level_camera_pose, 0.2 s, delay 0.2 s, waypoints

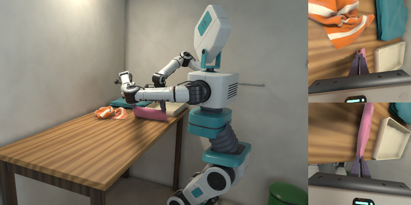R 79 399 1490, 19 87 46, 30 -50 81, 6. L -129 402 1573, 19 87 45, 30 -49 82, 4. Base. Camera 1290, 1 23 97, 100 -4 0
R520600622519587546530450581006 L468600643519587545530451582004 B500500500

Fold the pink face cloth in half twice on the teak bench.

R517605617519587546531450581007 L465605637518588543532453583002 B501500500
